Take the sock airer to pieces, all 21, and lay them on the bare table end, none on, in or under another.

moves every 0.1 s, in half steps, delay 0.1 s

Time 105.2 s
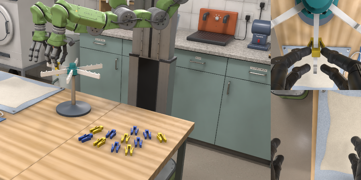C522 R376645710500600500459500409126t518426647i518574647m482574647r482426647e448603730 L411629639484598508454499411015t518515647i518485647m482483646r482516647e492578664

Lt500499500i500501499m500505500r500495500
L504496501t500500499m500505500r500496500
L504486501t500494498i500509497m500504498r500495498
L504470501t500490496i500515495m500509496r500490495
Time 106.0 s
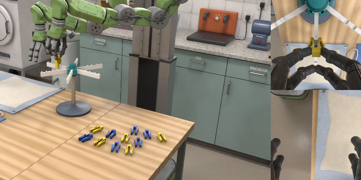C522 R376645710501600500459500409126t518426647i518574647m482574647r482426647e448603730 L410617639484598508454499411010t518513647i518487647m482493644r482505644e491572663

L504462501
hold
hold
hold
L519492474503488503500t500489495i500516493m500506497r500494497
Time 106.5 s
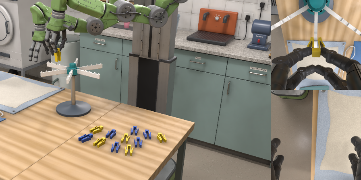C522 R376645710500600500459500409126t518426647i518574647m482574647r482426647e448603730 L411612639484598508454499411010t518513647i518487647m482493644r482505644e490569663

L535484444505476507500t500491496i500514494m500504498r500496498
L553480416504464511500t500492497i500512496m500502499r500498499
L564480400503456513500i500511496
L572486393503450515500t500493497i500510496m500501499r500499499
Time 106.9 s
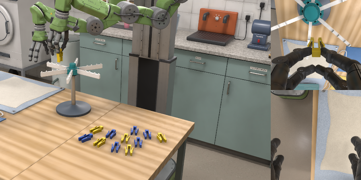C522 R376645710501600500459500409126t518426647i518574647m482574647r482426647e448603730 L416609629479597507469500405011t518514647i518487647m482493644r482506644e496571659

L576494397502448517500i500510496m500501500r500499500
L580508405500446516500
L583520410499446514500t500494498m500501500
L587536419497444516500i500509497r500499500
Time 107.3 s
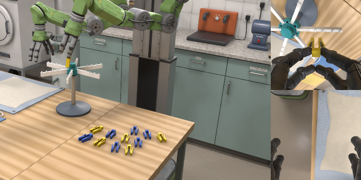C522 R376645710500600500459500409126t518426647i518574647m482574647r482426647e448603730 L433609604465594496512500401011t518514647i518487647m482492644r482506644e512580652

L589550428495442516500
L592564441492444516500m500501500
L592574451490446515500
L587582463490448512500
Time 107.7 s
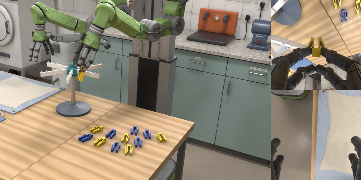C522 R376645710501600500459500409126t518426647i518574647m482574647r482426647e448603730 L450619590460589479547500412011t518514647i518487647m482492644r482506645e524591656

Re498498499 L584588473490450512500e556574551
Re497508497 L582594479490450510500e532544531
L583596480488450508500
L582594482485452509500
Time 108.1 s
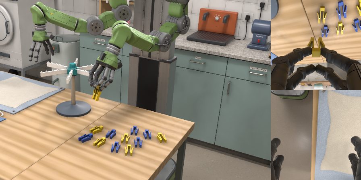C522 R376645710501600500459500409126t518426647i518574647m482574647r482426647e447603730 L468637582464584459576501435011t518514647i518487647m482492645r482506645e537605666

L582596484484452507500
L578594484485452506500
L572590491486458504500
L550578520492474501500
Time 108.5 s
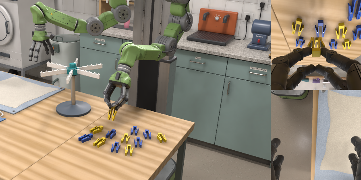C522 R376645710500600500459500409126t518426647i518574647m482574647r482426647e447604730 L485657577478577440594501466011t518514647i518487647m482492645r482506645e545614676

L528564548
L516556559
L513554554
L508550538
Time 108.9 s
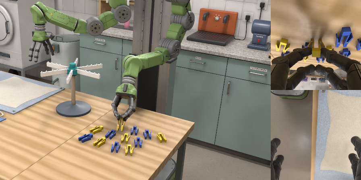C522 R376645710500600500459500409126t518426647i518574647m482574647r482426647e447604730 L493673586484575435597500477011t518514647i518487647m482492645r482506645e553618686

L505540519
L502522507499500502500m500500499r500500499
Li500508497
hold
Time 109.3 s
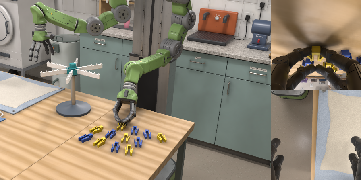C522 R376645710500600500459500409126t518426647i518574647m482574647r482426647e447604730 L494680589484574435597501477009t518513647i518488647m482492644r482507644e554619688

L504502501
Lt500496498i500505498
L504500501t500499499i500502499
L503496503t500501500i500500499m500499500r500501500
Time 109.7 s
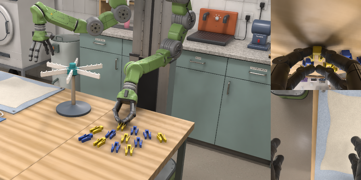C522 R376645710500600500459500409126t518426647i518574647m482574647r482426647e447604730 L494680589484574435597501477009t518512646i518488647m482492644r482507644e554619688

L503490503t500501500i500499500m500498500r500502500
L502482501t500502500i500498500m500497500r500503500
L500460500500504500500t500502500i500498500m500497500r500503500
L497436500503510500500t500505500i500494500m500494501r500507501
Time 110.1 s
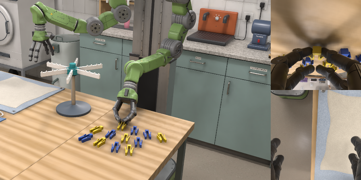C522 R376645710500600500459500409126t518426647i518574647m482574647r482426647e447604730 L494678590484574435597500477013t518515647i518486647m482490644r482508644e554619688

L489414504508528496500t500510500i500489500m500487502r500513502
L478402505512550494500t500514500i500485500m500482502r500518502
L468398508513568493500i500489500m500487502r500515502
L464398509513578490500m500492501
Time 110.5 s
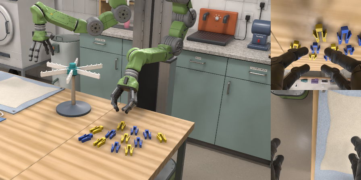C522 R376645710500600500459500409126t518426647i518574647m482574647r482426647e447604730 L491661591473578443591500458033t518525647i518476647m482478646r482521646e554615688

L460396511513584487500
L459396513514584486500
L459398516511584483500
L459404518508584481500
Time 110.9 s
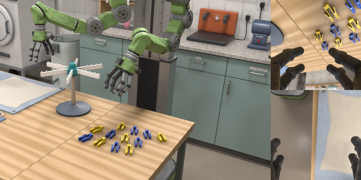C522 R376645710500600500459500409126t518426647i518574647m482574647r482426647e447604730 L482640594455585472552499415045t518531647i518470647m482470647r482530647e547607676

L455412523505584481500
L453420529502584481500
Re500498500 L451432535501584480500e434436436
L448446538498584480500e431440449
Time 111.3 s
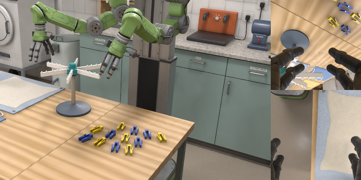C522 R376645710500600500459500409126t518426647i518574647m482574647r482426647e447604730 L473622599460592502494499400045t518531647i518470647m482470647r482530647e536592659

L445458543494582482500
L442468549490582484500
L441482553486582486500
L440490557484582487500
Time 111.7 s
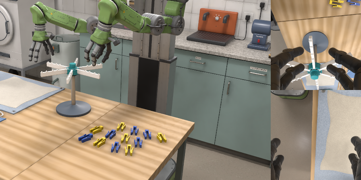C522 R376645710500600500459500409126t518426647i518574647m482574647r482426647e448603730 L459613610482597517431500428045t518531647i518470647m482470647r482530647e519578653

L438504560485580490500
L435514563484580495500
L434524562481580498500
L437528562480578499500
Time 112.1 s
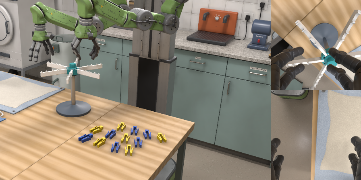C522 R376645710500600500459500409126t518426647i518574647m482574647r482426647e448603730 L447614621497599512404500473045t518531647i518470647m482470647r482530647e509577656

L446526554483566502500
L460520540487550503500
L480510522495526503500
L496502507497508503500
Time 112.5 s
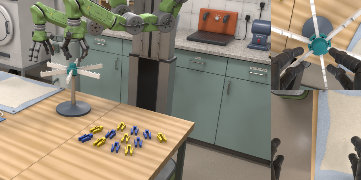C522 R376645710500600500459500409126t518426647i518574647m482574647r482426647e448603730 L435620631501600501402501522045t518531647i518470647m482470647r482530647e500584663

hold
hold
L507520501t500497500i500503500m500503500r500497500
L506540502t500491500i500509500m500508500r500491500e506524499
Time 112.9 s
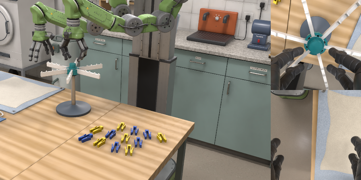C522 R376645710500600500459500409126t518426647i518574647m482574647r482426647e448603730 L434620632500600500403500526045t518531647i518470647m482470647r482530647e500586663

L506538502t500488500i500512500m500512500r500488500
L504520501t500497499i500505499m500505499r500495499
L504510501t500490497i500515495m500515495r500485495
Lt500483493i500524490m500524490r500476489
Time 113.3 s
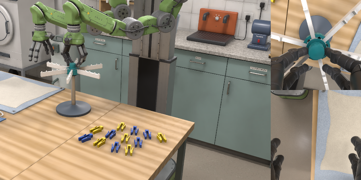C522 R376645710501600500459500409126t518426647i518574647m482574647r482426647e448603730 L434627632500600500403500525027t518522647i518479647m482479646r482520647e501590664

Lt500478491i500529486m500528487r500472486
L502498501500492500500i500528487m500518491r500483491
L496498502501452498500t500477491i500529487m500515493r500485493
L489498501502408501500t500479492i500528488m500514494r500486494
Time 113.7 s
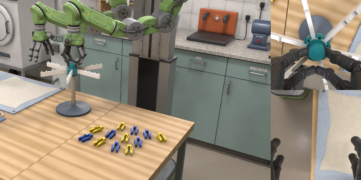C522 R376645710500600500459500409126t518426647i518574647m482574647r482426647e448603730 L434628632500600500403500523022t518520646i518482645m482495641r482505640e501590664

L487498497500386500500i500526488m500513494r500487494
L488498493500382500500t501482493i500525490m500511495r500489495
L489500491500382500500t501483494i500523491m500509496r500491496
L492500488500382500500t501485494i500521492m500507497r500493497
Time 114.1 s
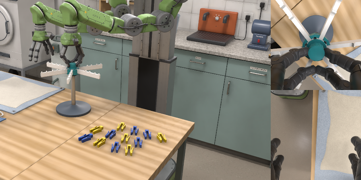C522 R376645710500600500459500409126t518426647i518574647m482574647r482426647e448603730 L431628632500600500413500450022t518519646i518481646m482494642r482505641e499585663

L497500485500382500500t500486495i500519493m500506498r500494498
L500500482500382500500t500487495i500518493m500504498r500495498e495482491
L504500483499382502500i500517494r500496498
L507500482499382502500t500488496i500516495m500503499r500497499
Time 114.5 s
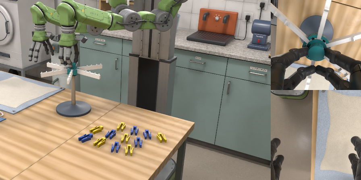C522 R376645710500600500459500409126t518426647i518574647m482574647r482426647e448603730 L429628629500600500483500402022t518519646i518481646m482494642r482506642e497579662

L511500483500382500500t500489496i500515495m500502499r500498499
L515500484502382501500e505486491
L517500488500382500500t501490497m500502499r500498499e508492494
L520500491500382500500i500515495
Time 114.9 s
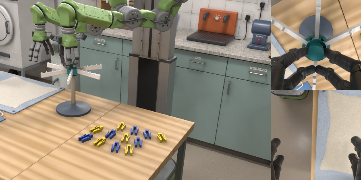C522 R376645710501600500459500409126t518426647i518574647m482574647r482426647e448603730 L430628625500600500565500424023t518519646i518481646m482493642r482506642e498575660

L522500495500382500500m500502499e513494500
L524500499500384500500i500514495m500501499r500499499e513506500
Re498502499 L523500503500384500500e513508503
Re498504499 L522500508500382500500t500492497i500514496m500501500r500499500e513504506
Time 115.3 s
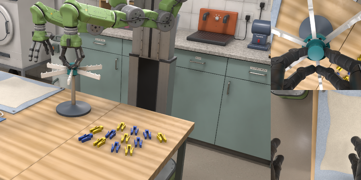C522 R376645710500600500459500409126t518426647i518574647m482574647r482426647e448603730 L433627623500600500600500500023t518519646i518480646m482493642r482506642e501575660

L520500511500382500500r500500501e512508507
Re496504499 L518500512500382500500r500499500e512504507
L516500515500382500500e509504508
Re498504499 L512500517501382498500e506500508
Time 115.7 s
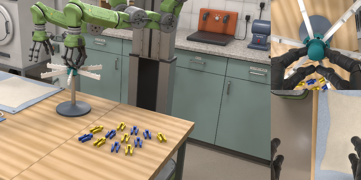C522 R376645710501600500459500409126t518426647i518574647m482574647r482426647e447604730 L437627625499600500555501583023t518519646i518480646m482493643r482507643e505576663

L506500518503382500500i500513496m500499500r500500499e504500508
Re498502499 L503500518502384501500i500512496e501500508
Re498504499 L500500518500384500500e498496509
L497500516500390500500t500490497i500514495m500502499r500498500e495500506
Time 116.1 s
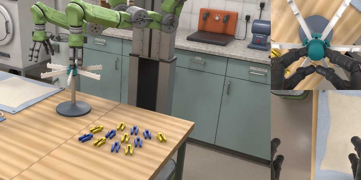C522 R376645710500600500459500409126t518426647i518574647m482574647r482426647e447604730 L438627629499600500483500599023t518520646i518481646m482492643r482507642e506576664

L498500512500428500500t500489496i500516494m500504498r500497499e493504502
L502500504r500496499
Lr500497499
Li500515495r500498499
